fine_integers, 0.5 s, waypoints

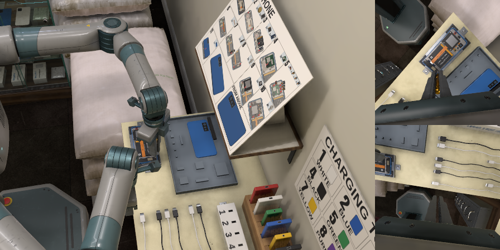R 472 -286 112, 0 0 -100, 0 -100 0, 8. L 587 -59 62, 0 0 -100, 64 77 0, 10. Base. Camera 474 -846 1219, 17 59 -79, 98 -21 5
47234,-28557,11161,-31400,22,2,756,58689,-5926,6176,10627,29562,-11,1028,0,0,0

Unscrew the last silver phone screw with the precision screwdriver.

47225,-28575,11231,-31373,17,-64,878,58714,-5934,5801,12085,29011,1,0,6,0,-3
